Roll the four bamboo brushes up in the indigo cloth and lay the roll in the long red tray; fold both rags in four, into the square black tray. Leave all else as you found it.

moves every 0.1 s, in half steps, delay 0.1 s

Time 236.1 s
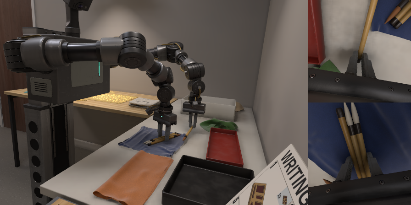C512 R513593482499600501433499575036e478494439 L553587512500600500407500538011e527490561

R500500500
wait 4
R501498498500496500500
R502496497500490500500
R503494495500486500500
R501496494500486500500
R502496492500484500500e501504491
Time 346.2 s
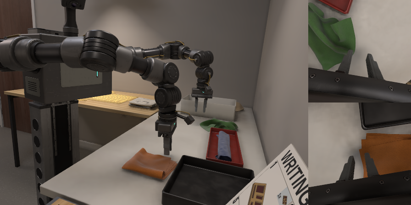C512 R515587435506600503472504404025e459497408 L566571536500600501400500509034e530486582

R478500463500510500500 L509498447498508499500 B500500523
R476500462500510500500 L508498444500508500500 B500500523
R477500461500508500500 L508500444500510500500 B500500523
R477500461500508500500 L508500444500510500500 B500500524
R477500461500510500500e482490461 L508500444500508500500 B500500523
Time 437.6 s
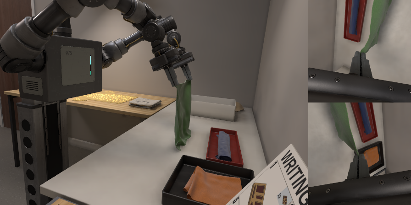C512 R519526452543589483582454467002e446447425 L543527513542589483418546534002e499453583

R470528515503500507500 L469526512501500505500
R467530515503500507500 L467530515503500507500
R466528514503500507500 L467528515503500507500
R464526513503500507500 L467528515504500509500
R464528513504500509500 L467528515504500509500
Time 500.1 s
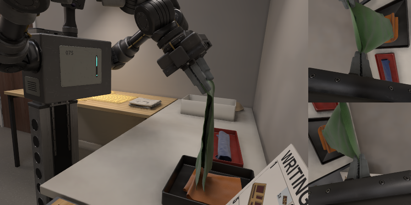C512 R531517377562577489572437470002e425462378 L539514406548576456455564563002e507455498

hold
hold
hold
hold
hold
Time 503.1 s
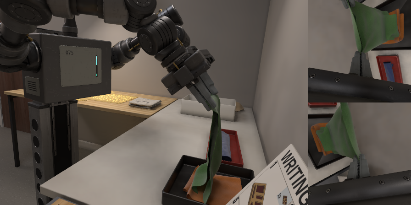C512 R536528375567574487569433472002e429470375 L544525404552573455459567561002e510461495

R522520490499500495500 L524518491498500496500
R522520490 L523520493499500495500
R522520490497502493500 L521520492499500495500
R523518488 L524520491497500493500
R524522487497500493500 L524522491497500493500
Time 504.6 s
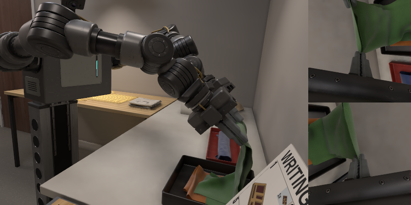C512 R555546367576563483559423477002e440489380 L563543396561562451469576557002e513480489

R517526491497502493500 L519526492499500495500
R516524493 L515526495499500495500
R513518494498500496500 L514520497
R509514496 L510514499
R504508498499500497500 L505506499498500499500
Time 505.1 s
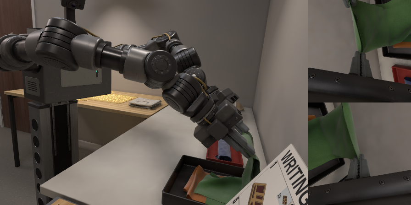C512 R559552365578559482556420478002e443495382 L567549395563559450472578556002e514486488

Le498498496
hold
hold
hold
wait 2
R499492497 L497492501
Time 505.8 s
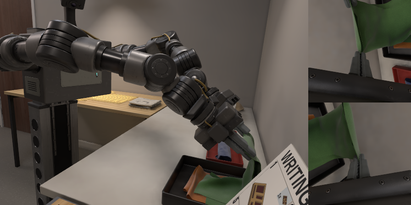C512 R559553365579559482555420478002e443496382 L567550395563559449472578556002e513485487

R499486497 L496486500
R497478498 L497482498499500497500
R497476498498500499500 L497480498
R497474498499500497500 L497478498
R498472499 L498476499501498498500
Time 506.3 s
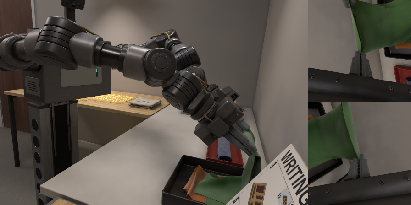C512 R558548365579559482555419478002e442493381 L566546394564558449473579555002e513483487

R498470499 L498474499
R497472498498500499500 L497474498499500497500
R497472498 L498474499
R499472497499500497500 L499476497498500499500
R499474497 L499478497
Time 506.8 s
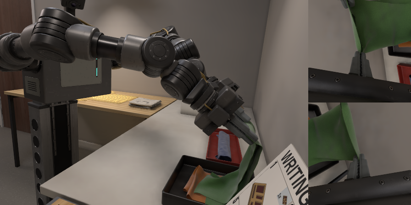C512 R558541364580557481554418479002e440489380 L566539393565557449474579555002e512479487

R498478496 L498480499499500497500
R498482496 L498484499
R498484499498500499500 L498488499
R498490499
hold
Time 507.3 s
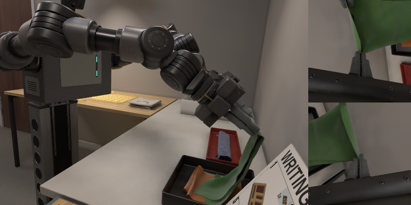C512 R557536364580556481553418479002e439486380 L565535393565556449475580555002e511478487

hold
hold
R500500500
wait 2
R494494506502500501500 L495494509501500503500
R486490512502500504500e494476499 L489488514501500505500
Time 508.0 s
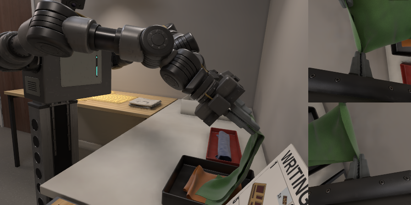C512 R557536364580557482553418479002e439486380 L565535393565556449474580555002e511477488

R480484518503500507500e491470499 L482484517503500507500
R478482522502500508500 L479480520503500507500
R475480522504500509500 L476478521505500508500e498468515
R473478521504500509500 L476478521504498509500e494464513
R474480519504500509500 L471478520504498509500e496468514
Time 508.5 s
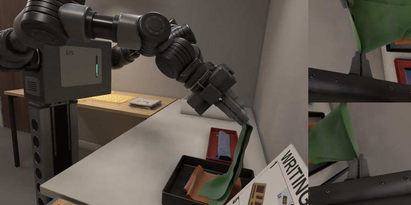C512 R551531369576563483558422476002e436478379 L560530398561562451469576557002e512470492

R474482517504500509500 L470478519504500509500
R473482514504500509500 L470480515505500508500
R472482511502500508500 L473480514505500508500
R470484510502500508500 L472480511503500507500
R470484510503500507500 L472482511502500508500
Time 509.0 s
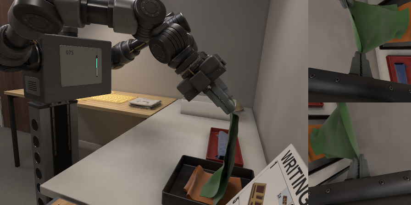C512 R544527373571568485564428474002e433472378 L552525402557567453464572559002e511464495

R472482511505500508500 L474482512502500508500
R473484510503500507500 L474480512505500508500
R476482509503500507500 L477480512504500505500
R480482506501500505500 L480480509502500504500
R485482505501500505500 L484480507502500504500
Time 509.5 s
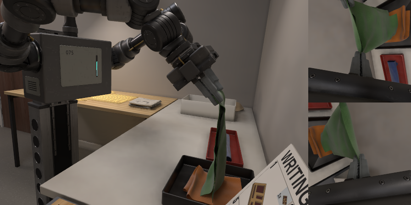C512 R538522375568573487568432472002e429467377 L546520405553571454460569561002e510459497

R490480505 L488478504502500504500
R490478505502502504500 L490476505502500504500
R490476505 L491476504
R491476504501500503500 L491476504501498503500
R493478503 L493478503
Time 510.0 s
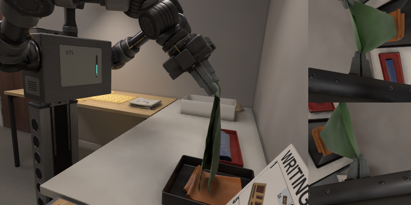C512 R535516377566574487569434471002e428463378 L543514406551574455458567562002e508456498

R493484503501500503500 L496482502501500503500
R495488501 L496486502
hold
hold
hold
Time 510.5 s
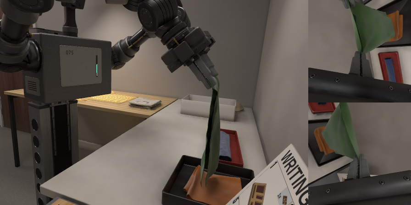C512 R534514377565575488570435471002e427461379 L542511406550574455457566562002e507454498

R500500500
hold
hold
hold
hold
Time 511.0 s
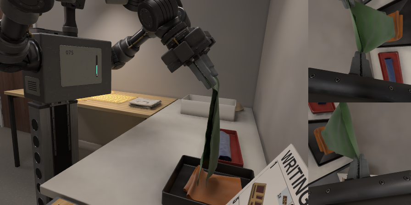C512 R534514377565575488570435471002e427461379 L542511406550574455457566562002e507454498

hold
hold
R492500502 L493500503
R484500507 L486500508502500501500e494490506
R476498509501500503500 L478498510
R472498511 L474498512
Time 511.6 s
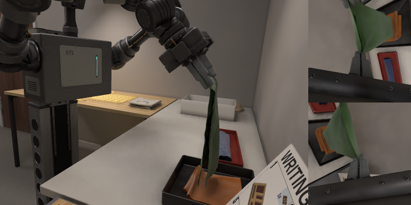C512 R531514378564576488571435471002e425461378 L540511407549575455457565562002e506453499

R472500511501500503500e481486493 L471500513501500503500
R472500511501500503500 L471502513
R473500514 L473500514
R474500512501500503500 L474498512502500501500
R475500511 L475498511
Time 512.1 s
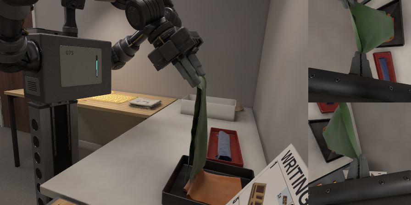C512 R524514381563577488572437471002e420458376 L532511410548576456456565562002e506450501

R477500507 L478500510501500503500
R482502506502500501500 L483502509501498503500
R490502505 L490504505
R493506503 L493506503502500501500
R497508501 L495508501
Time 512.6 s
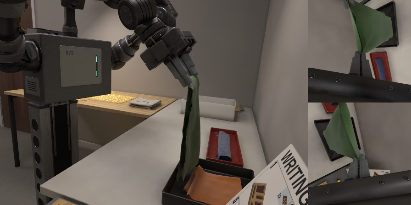C512 R520515383562577489572437470002e417458374 L528512412547577456455564563002e506450502

R497512501 L496512502
R497516501 L497516501
R497518501 L499518502
R500518500 L499518502
R500518500 L500514500
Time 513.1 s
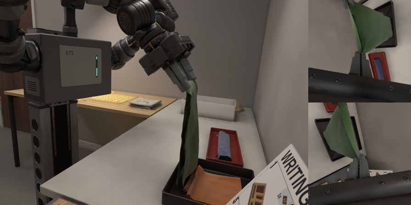C512 R520519383562577489572438470002e418460372 L528516412547577456455563563002e507452501

R500514500 L500512500
R503508499 L503508499
R507504497 L507506497
R513504494 L513504494499500497500
R520504491498500499500 L519504492
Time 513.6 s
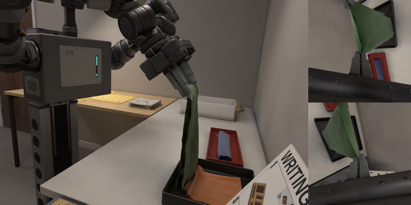C512 R521521382562577489572438470002e419462372 L529518411548576456455564563002e508453500

R525504489 L524502491499500497500
R525502489498500496500 L527502490e501504498
R524502491 L526502492499500497500e501504498
R523500493499500497500 L523500493498500496500e503504499
R518500494499500497500 L520502494
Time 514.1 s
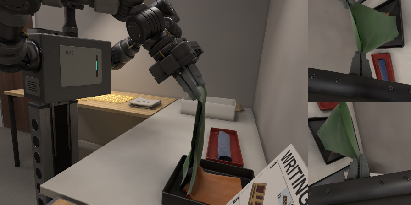C512 R528522380564576488571436471002e423464374 L535519409549575456457565562002e508455500

R513500494 L516500493
R508502495
hold
hold
R499498502
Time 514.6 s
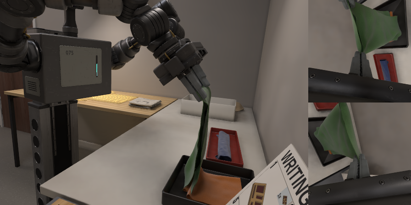C512 R530522379565575488570435471002e424465375 L537519408549575455457566562002e509456499

hold
L502500501
hold
L502500501
hold
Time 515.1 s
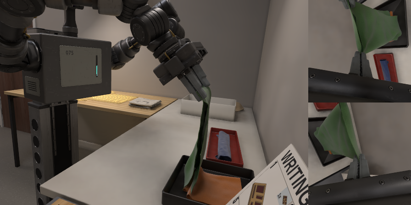C512 R530522379565575488570435471002e424465375 L538519408549575455457566562002e509456499

hold
hold
R505504496 L505506499499500497500
R511510493499500497500 L512510496
R517516491498500496500 L519516492499500497500
R521518489498500496500 L522518490498500496500
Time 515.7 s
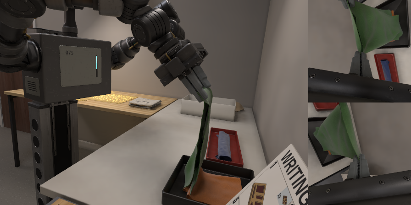C512 R531523378565575488570434472002e425466375 L539520407550574455458566562002e509457498

R522520490499500495500 L524520491499500495500
R522522490499500495500e512516503 L524520491499500495500
R523522488497500493500 L522522490497500493500
R522522487 L524524491
R523524488498500496500 L524524491498500496500
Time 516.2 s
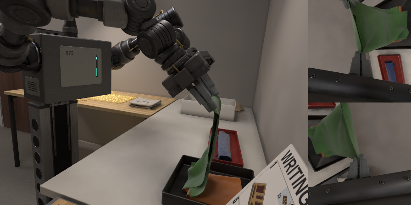C512 R537529376569571487567431473002e429471375 L546526405554570454461569561002e511463496

R524524491498500496500 L523524493498498496500
R524526491497502493500 L523524493499498495500
R524522491 L524524491499500495500
R523524488498500496500 L524524491499500495500
R523524488499500495500 L524524491498500496500
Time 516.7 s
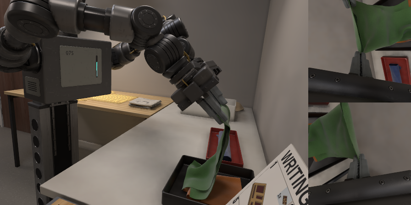C512 R544535373571569485564428474002e433478377 L552532402556568453464572559002e513469494

R522526490499500495500 L522526490498500496500
R521524489497500493500 L523524488497500493500
R521526489 L521526489e500520488
R521526489498500496500 L521526492499500495500e500518488
R522528490497500493500 L523528493497500493500
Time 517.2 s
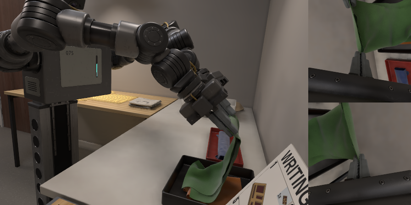C512 R550542370574565484561425475002e437485378 L558539399559565452467574558002e514475492

R522530490497500493500 L524530491497500493500
R521530489499500495500 L521528492
R520526491499500495500 L519526492498500496500
R516520493498500496500 L515520495499500495500
R510514495498502496500 L511516497
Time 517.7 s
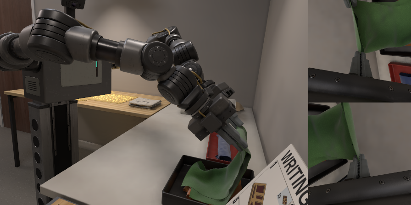C512 R555550368577562483558422477002e441492380 L564547397562561450470577557002e514482489

R505508496 L505508499499498497500
R501502498 L502502501
hold
hold
hold
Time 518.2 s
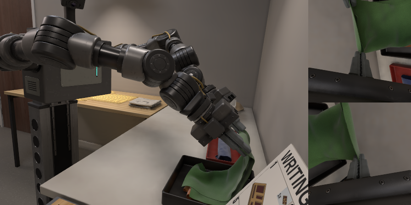C512 R556551367578560482556421477002e441494380 L565548396563560450471577556002e514483489

hold
R499496495 L498498496
R496492491 L494498491500500500500
R497488486 L489498487
R495484485 L489496484
R494482482 L489496484
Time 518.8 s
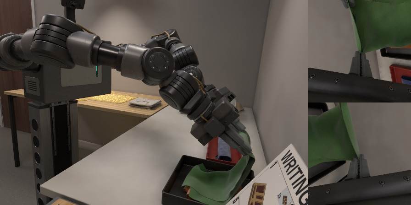C512 R556550365578561482557421477002e440493380 L563548394563560450471577556002e513484487

R494480482 L487496483
R494480480499500497500 L486494480
R494478480 L487494478
R492480479 L487494478
R492480479 L486494480
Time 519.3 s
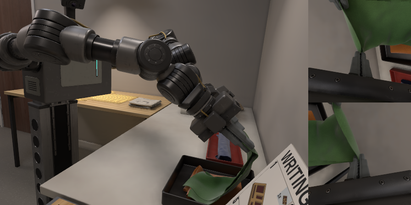C512 R554544359578560482556420477002e438490377 L560547389563560450471577556002e509485482

R492482481 L487492483
R496482484498500499500 L487494483
R497484482 L489496484
R496486484e497486501 L490496485
R497488486e496490500 L493496489
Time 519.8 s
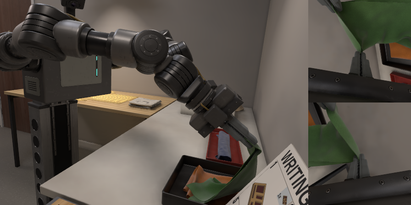C512 R553540355578559482555420478002e436488376 L557545385563560450471577556002e505486478

R496490491e497494498 L495498492
hold
hold
L499500502500500500500
hold
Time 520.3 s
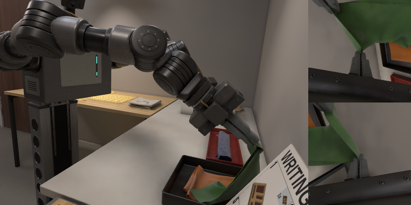C512 R552539354578559482555420478002e436487376 L556545383563560450471578556002e503486477

hold
R494492506 L498490508
R490486513501500503500 L495480516501500503500
R489480519502500504500 L494472522502500504500
R486478524502500504500 L492468525502500504500
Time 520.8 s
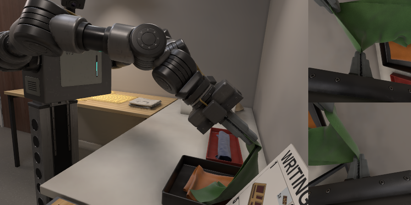C512 R551537355578560482556421477002e435485376 L555542385562560450470577556002e505482480

R485476526501500505500 L489466526502500504500
R482474526503500507500 L489462526502500504500
R481474528503500507500 L489462526503500507500
R481474528503500507500 L489460526503500507500
R481474528503500507500 L486462527501500505500
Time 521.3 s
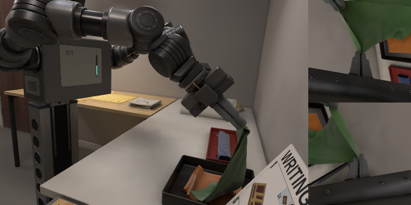C512 R547531362575564483560424476002e432477375 L553533391559564451467575558002e508473486

R479474527503500507500 L486466527501500505500
R477474526503500507500 L484468523503500507500
R476474525503500507500 L481468524503500507500
R476474525502500508500e489468507 L477468523503500507500
R476474525502500508500e489466510 L476468525503500507500
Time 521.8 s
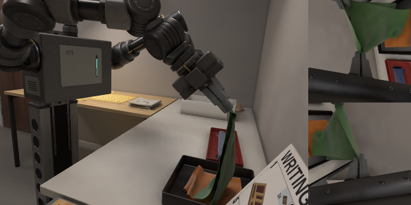C512 R541524369571569485564428473002e429470376 L548524398556568452463572559002e510465492

R475474527502500508500e489470507 L477468526505500508500
R473476526505498508500e488472504 L477470523505500508500
R475478522503500507500 L479472520503500507500
R478480517503500507500 L480474518503500507500e493472515
R481482516501500505500 L481476516
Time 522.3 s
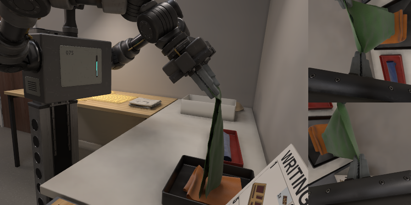C512 R534518375567573487568433472002e426463377 L542516404552572454459568561002e509458497

R482484515501500505500 L482480517502498504500
R481486512 L485482514502500504500
R482488510502500504500 L486482512502500504500
R486490508 L487484511
R489490507 L489488510501500503500
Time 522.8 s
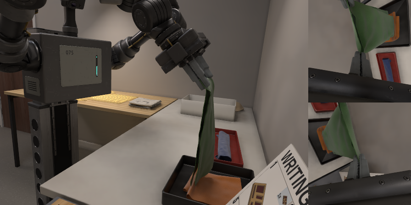C512 R530514378564576488571436471002e424459377 L538511408549575456457565562002e508454499

L494494506
hold
hold
hold
hold
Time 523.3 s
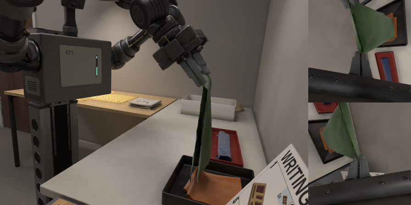C512 R529513379564576488571436471002e423459377 L537510408548575456456565562002e508453500

hold
hold
hold
hold
hold
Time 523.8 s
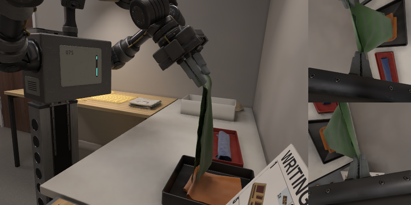C512 R529513379564576488571436471002e423459377 L537510408548575456456565562002e508453500

hold
hold
hold
hold
R493500503501500503500 L492500505
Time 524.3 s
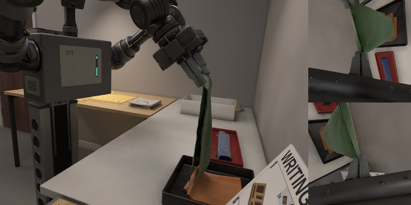C512 R529513379564576488571436471002e423459377 L537510408548575456456565562002e508453500

R484502507 L486502508
R478502510 L479502511502498501500
R473504510 L474502512
R473504510 L473502510502500501500
R476504509501500503500 L476502509
